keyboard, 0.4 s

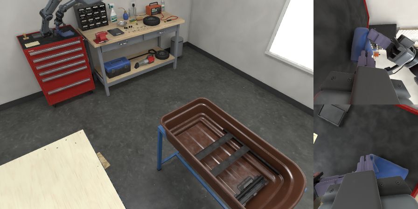R -1239 999 2486, -50 86 14, 28 0 96, 3. L -1217 1006 2405, 26 26 93, 30 -94 17, 5. Base. Camera 2049, 0 68 74, 100 0 0

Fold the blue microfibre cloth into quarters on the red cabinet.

R> d4 f15 s1 k1 e5 l3 x3 L> a1 f7 s2 k7 j13 x5
